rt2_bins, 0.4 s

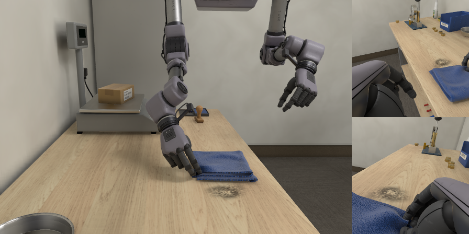R 564 -89 18, 7 51 -86, 99 5 11, 5, tips 17 38 123, 21 59 125, 5 57 123, -12 43 56, -28 40 51. L 362 190 163, 1 -50 -87, -99 -13 6, 24, tips 15 -19 124, 23 -74 126, 5 -43 75, -11 -40 66, -27 -38 60. Base. Camera 1278 -89 367, -96 -8 -27, -9 100 2

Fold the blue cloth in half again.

0 120 128 164 128 128 128 255 128 128 128 128 127 128 128 128 128 128 128 128 128 128 128 128 128 128 128 128 128 191 128 128 128 128 128 128 128 128 128 128 128 128 128 128 128 128 128 128
